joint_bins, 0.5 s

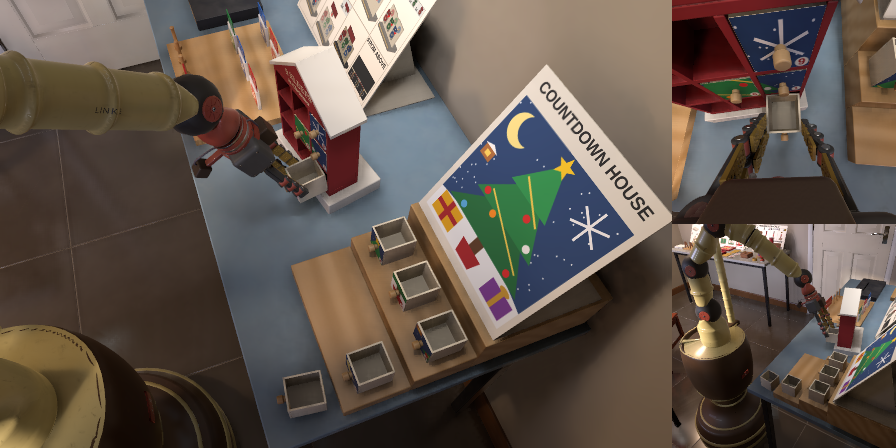R joints -26 -2 30 102 -23 25 39, 591 226 873, 46 5 -88, 10 -99 0, 51. Torso joints 24. Base. Camera 474 -325 1639, 18 48 -86, 94 -35 0

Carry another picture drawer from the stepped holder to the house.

139 147 113 113 173 149 60 80 128 128 128 128
